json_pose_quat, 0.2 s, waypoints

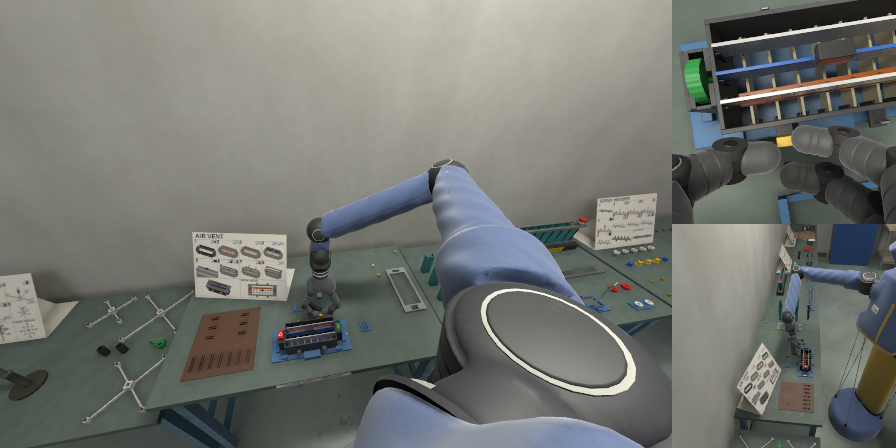R 545 -350 59, -21 19 -96, 70 72 -1, 3, tips 0 -14 159, 15 15 161, -15 8 159. Base. Camera 122 -66 877, 61 -52 -60, -65 -76 0
{"arm": {"position": [0.545, -0.350, 0.059], "rotation": [0.132, -0.373, -0.917, -0.049], "gripper": 0.003, "thumb": [0.000, -0.014, 0.159], "index": [0.015, 0.015, 0.161], "middle": [-0.015, 0.008, 0.159]}, "base": [0.000, 0.000, 0.000]}

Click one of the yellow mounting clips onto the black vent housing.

{"arm": {"position": [0.546, -0.350, 0.055], "rotation": [0.131, -0.374, -0.917, -0.051], "gripper": 0.000, "thumb": [0.000, -0.010, 0.157], "index": [0.015, 0.008, 0.157], "middle": [-0.015, 0.009, 0.159]}}
